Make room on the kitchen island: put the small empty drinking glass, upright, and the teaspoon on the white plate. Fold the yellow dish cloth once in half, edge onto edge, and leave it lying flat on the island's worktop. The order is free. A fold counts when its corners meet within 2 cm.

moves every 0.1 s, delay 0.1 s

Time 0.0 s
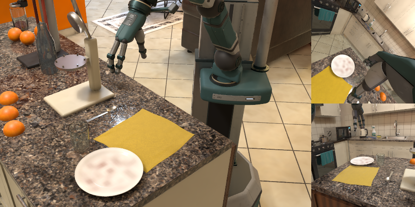C534 R481618474500600500437500422096t515488623i521606624m504606625e547604560

hold
Rm500498500
Ri498500500m500481499
Ri496500500m500456485
Ri495500500m501445462
Rm502458456
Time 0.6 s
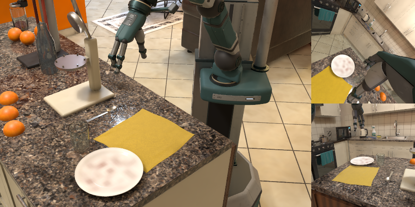C534 R481618474500600500437500422086t515488623i518605624m504573618e547604560

Ri498500500m502482468
hold
Rm500499494
Rt500501500i499499500m500500496
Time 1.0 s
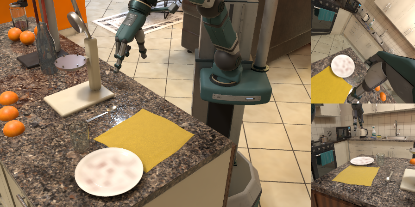C534 R481618474500600500437500422072t515488623i516605624m506544578e547604560

R497505503499502499500t500511501i499489501
R493514508498505499500t500514501m500500498
R489524514497508498500t500514499i500486496
R485533519496512497500t500511493i500487489
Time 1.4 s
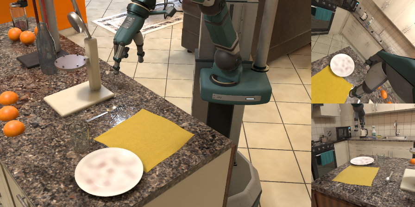C534 R479622476501600499433499425055t515499624i515594625m506544575e548603562

R482539522495514496500t500513485i501486483
R480541524494515496500t501511485i501492489
R480542525494515497500t500504491i501497493
R480542525494515497500t500502497i500498499
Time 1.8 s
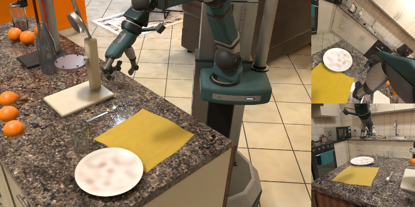C534 R472638484505599490420498441031t516515610i516578609m506544574e552598571

R479542525494515497500t498502498i500499498
R479542525494515497500t500502498
R480541525494514497500
R480541525494514497500
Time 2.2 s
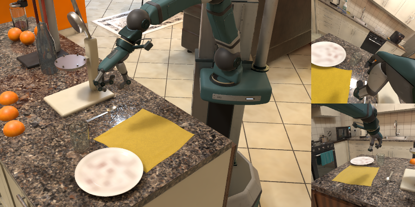C534 R464656494507598480409498459029t515517607i516577607m506544574e553596576

R480542525494514497500
R480543524494513498500
R481542523496510499500
R483540522498508499500
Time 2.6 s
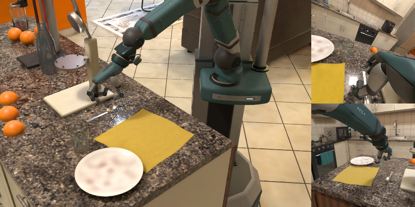C534 R456673503506595470403499477029t516517607i516577607m506544574e550597577

R486533518499506500500
R490524513
R494514508500502500500
R497506504500501500500
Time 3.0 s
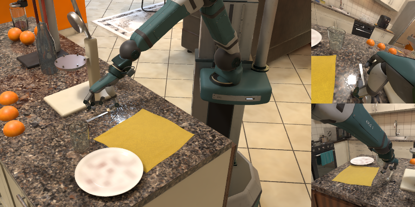C534 R451686509504595468401499484029t516517607i516577607m506544574e545599576

hold
hold
R500500501
R499502502
R498504503
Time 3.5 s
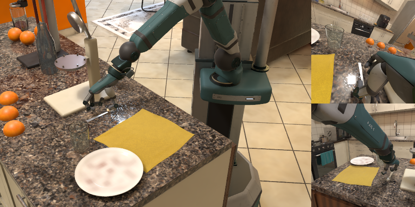C534 R450686510504595468401499485029t516517607i516577607m506544574e544600576

R497505502500501500500
R498504501
R499504501
R500505501
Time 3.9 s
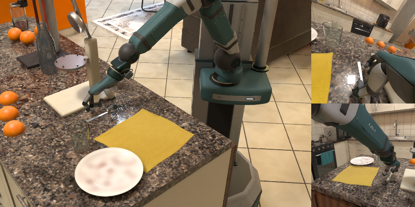C534 R449688510504595468401499486029t516517607i516577607m506544574e543600576

R500505500
R500505500
R500505500
R500506500
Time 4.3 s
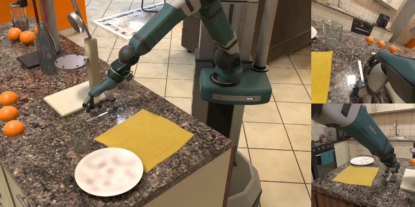C534 R449690510504595468401499486029t516517607i516577607m506544574e542600575

R500506500
R501505500
R500505500
R500506500
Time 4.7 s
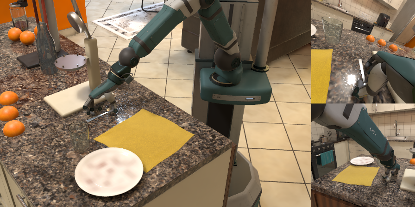C534 R449692511504595468401499486029t516517607i516577607m506544574e541601575

R500500500
hold
Rt500499500
hold
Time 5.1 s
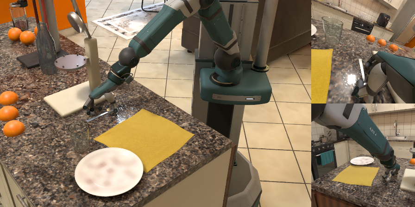C534 R449692510504595468401499486028t516517607i516577607m506544574e541601575

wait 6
Rt500505500i500495500
hold
hold
Rt501503500i501495501
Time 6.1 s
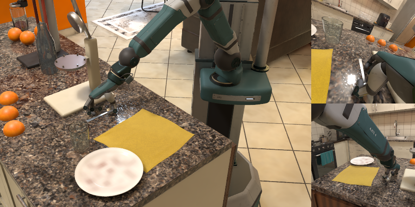C534 R449692511504595468401499486024t516520607i516574607m506544574e541601575

hold
Ri501495500
Rt500501500i500495500
Rt500503500i500495500
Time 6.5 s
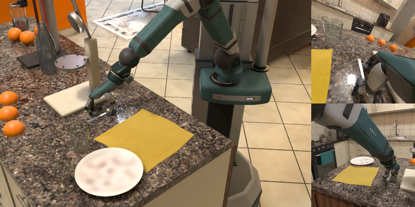C534 R449692511504595468401499486018t517523607i517569608m506544574e541601575

Rt500504500i500495500
Rt501504500i501495500
Rt501504500i501495500
R500501500t501504500i501495500
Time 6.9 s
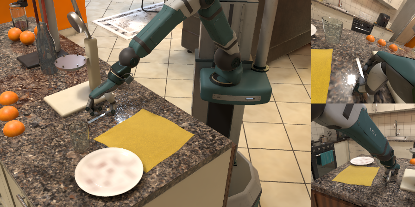C534 R449692511504595468401499486012t517527607i518563608m506543574e541601575

Rt500504500i500495500
Rt500504500i501495500
Rt499504500i500494500
Rt500504499i501494499
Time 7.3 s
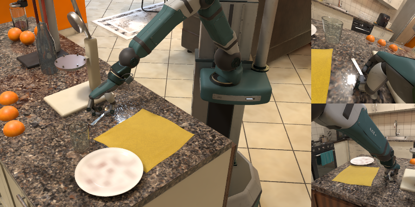C534 R449693511504595468401499486004t518531607i519557608m506543574e541601575

Rt500504499
Rt500504499
Rt500500499
Rt500503498i500496497m500500498
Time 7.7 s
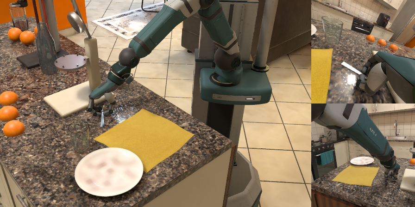C534 R449693511504595468401499486000t518534607i519553608m506543574e541601575

Rt500505497i501493496m500500497
Rm500500497
Rt501507497i502493496m500500497
Rm500500497
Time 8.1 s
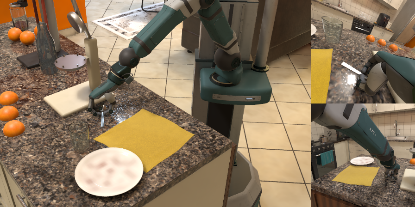C534 R449693511504595468401499486000t518534607i519553608m506544571e541601575

Ri501493496m500500497
Rm500500497
hold
Rm500500497
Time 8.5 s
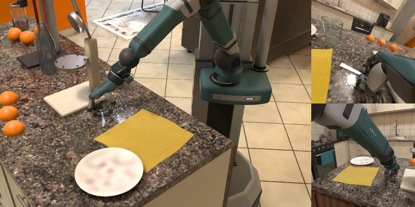C534 R449693511504595468401499486000t518534607i520553608m506544568e541601575

hold
R500500500m500500497
R500497500
R500492500
R500489500m500501499
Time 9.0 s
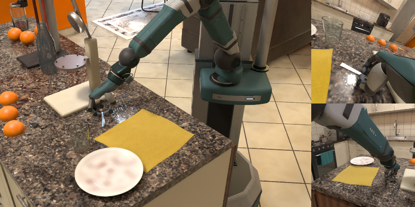C534 R449692511504595468401499486000t518534607i520553609m506544564e541601575

R500488500
R500484499
R500478498
R502474494500499500500
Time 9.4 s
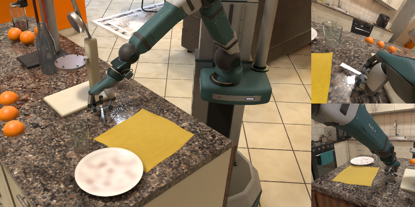C534 R449687510504595468401499486000t518534607i520553609m506545563e543600576

R502475490500498500500
R501484492
R500494497
hold
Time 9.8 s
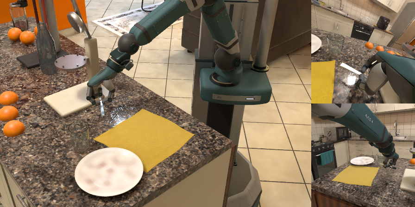C534 R450678508504595468401499484000t518534607i520553609m506545563e546599577

hold
R499494490500498500500
R497488478500497500500
R497483465500496499500
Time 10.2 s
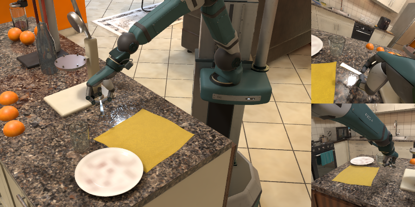C534 R450676505505595468402499482000t518534607i520553609m506545563e545599576

R501481456499495499500
R508482451499494500500
R515487450499493500500
R521492450498493500500
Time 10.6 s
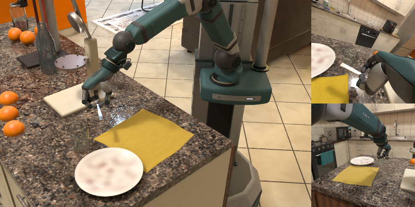C534 R451669487508594468403500475000t518534607i520553609m506545563e542603569

R525496450498493500500
R524499450499493499500
R519504449499493499500
R506510449499495499500
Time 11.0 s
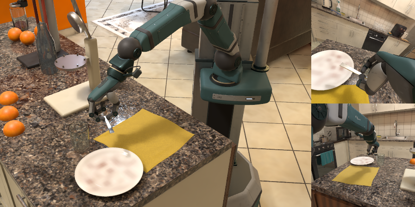C534 R460667467513594468406501465000t518534607i520553609m506545563e541607561

R495516450498496500500
R488520455
R487523461499498500500
R492525470
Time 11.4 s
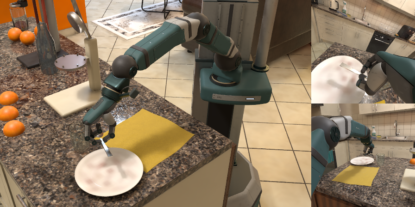C534 R458674447515593468408501460000t518534607i520553609m506545563e534620548

R497527478499499500500
R500522488499499501500
R500517494
R500513497
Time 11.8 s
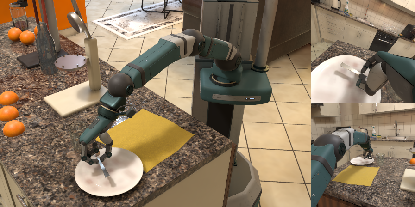C534 R457684439515593468409500458000t518534607i520553609m506545563e530632540

R500512499
R500511500
R500510501500500500500t501505497i500495497
Rt500502499i500498499
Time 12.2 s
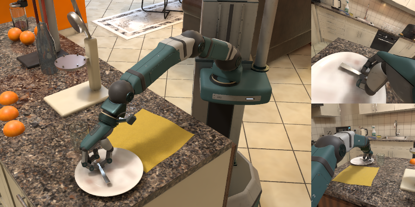C534 R457689439515593467409500458000t518534607i520553609m506545563e530633539

R500502500t500499500i500501500
Rt500496500i500503500
Rt500494500i500506500
Rt500494500i499511499m500499505
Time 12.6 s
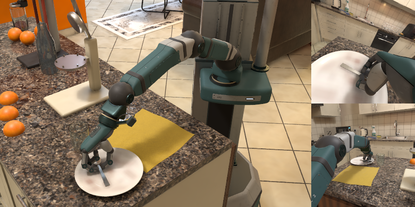C534 R457690439515593467409500458003t518532607i519555609m506545563e530634539

Rt500498500m500498507
Rm500499509
Ri499502500m500500506
Rm500501504
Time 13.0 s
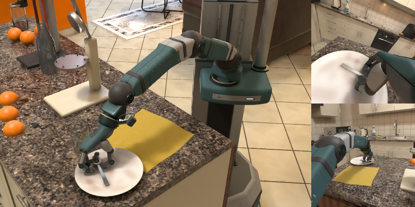C534 R457690439515593467409500458010t518528607i518564608m506543571e530634539

hold
hold
R500489500t499493500i499507500m500500501
R500478500500499501500
R500466500502496503500
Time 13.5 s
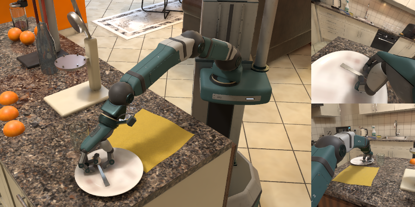C534 R457689439515593468409500458013t518527607i518566608m506544574e530634539

R499460501503493505500t499496500i499504500
R494457508505491507500t498490506i498514510
R488459519507490509500t499485514i498523517
R481469531509490509500t499475516i499526514
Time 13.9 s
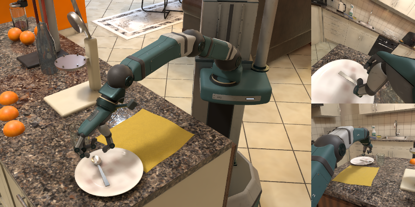C534 R456673440511596473413496450026t516519608i516576611m506544574e530633540

R476479540510491509500t500475510i501517506
R474484543511492509500
R476485541510492508500t500492499i501504499
R480489532508494506500
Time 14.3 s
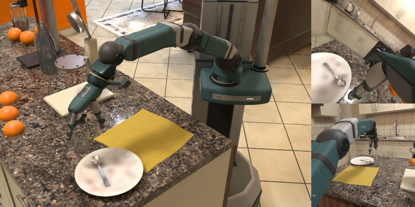C534 R446663456501599487422493438068t516490624i515603625m506544574e527628546

R485493523506496504500
R492496512
hold
hold
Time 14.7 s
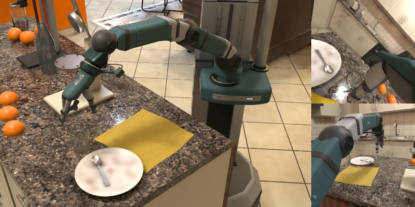C534 R440660466495600495426493433071t516488623i516605624m506544574e525627549

hold
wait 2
Ri501500500m500500507
Ri503501500m499508527
Ri505501501m498534546
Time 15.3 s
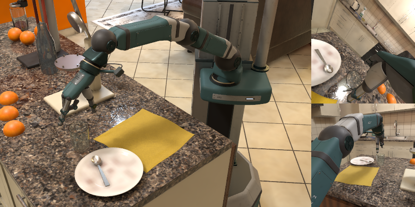C534 R440660466495600495426493433071t516488623i516605624m506543576e525627549

Rm498556542
Rm499549523
Rm500529506
Rm500514499
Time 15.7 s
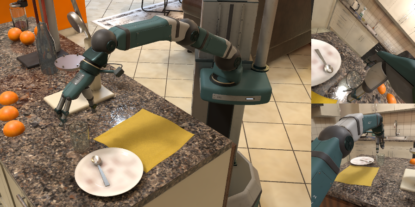C534 R440660466495600495426493433095t516488623i521605624m504592626e525627549

hold
hold
Rm500502500
hold
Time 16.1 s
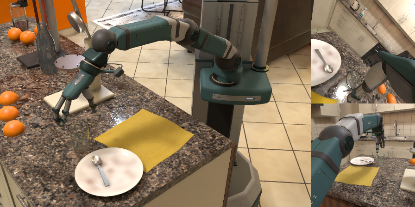C534 R440660466495600495426493433096t516488623i521604625m504606625e525627549

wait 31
R500509500t500506501i500497501m500496500
R500518500t500510502i500489501m500489500
R500524500m500488500
R500526500t499507500i500497499m500495500
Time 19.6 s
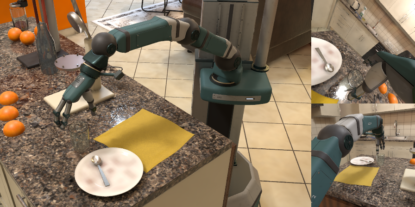C534 R440663466495600495426493433093t516493624i521600626m504602625e526626550

R500526500i501499499m500496500
R500524500t500501500m500499500
R500520501t500505501i500494501m500495500
R500516501t500501500i500499500m500499500
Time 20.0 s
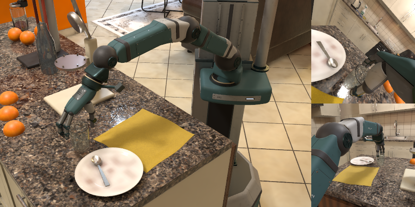C534 R440674466495600495426493433079t515500624i521594625m504594625e526624550

R500509500
hold
Rt500499500i500501500
Rt500505500i500495500m500495500
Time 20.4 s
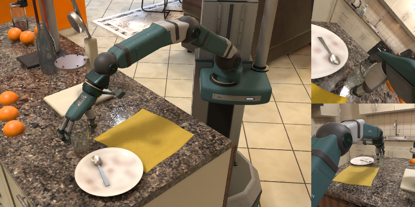C534 R440678466495600495426493433077t515501624i521593625m504593625e526624550

R500500500
Ri500495500m500495500
Rt500504500i500495500m500495500
Rt500504500i500495500m500495500
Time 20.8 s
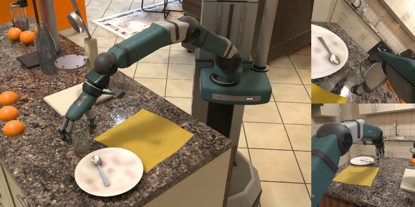C534 R440678466495600495426493433067t515506624i521587625m504588625e526624550

Rt500504500i500495500m500495500
Rt500504500i500495500m500495500
Rt500504500i500495500m500495500
Rt500504500i500495500m500495500
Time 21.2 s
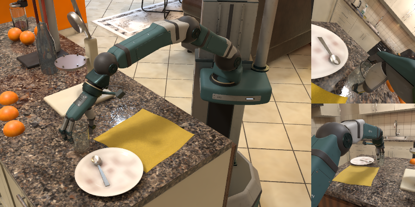C534 R440678466495600495426493433056t515510624i521581625m504582625e526624550

Rt500504500i500499500m500495500
Rt500502500i500499500m500499500
Rt500506500i500497500
Rt500510499i500494499m500498499
Rt500511499i500494499m500497499
Rt501511499i500493499m500495499
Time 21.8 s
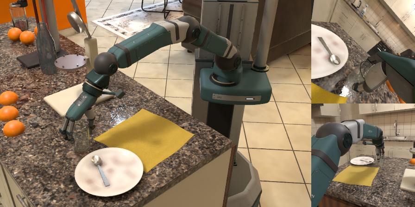C534 R440678466495600495426493433052t515512624i521579625m504580625e526624550

Rt501511499i499492499
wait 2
R500488500
R502477500
R513471501500498500500
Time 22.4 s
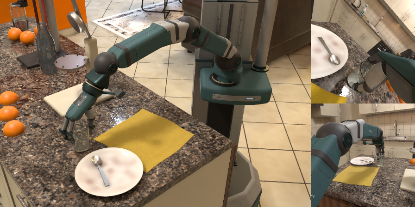C534 R440677466495600495426493433051t515513624i521578625m504579625e526624550

R527474502500497500500t500511499m500494499
R541484504500496500500
R550494505500495500500
R554499505501494500500
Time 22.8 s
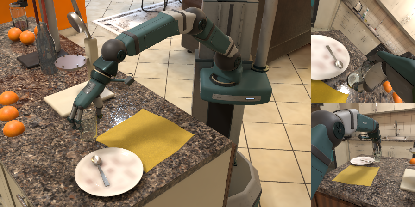C534 R449667467495600495429493430048t515514624i521576625m504578625e534615554

R555500505501494499500
R555500504500494499500
R556500504500493499500
R556500504501493499500
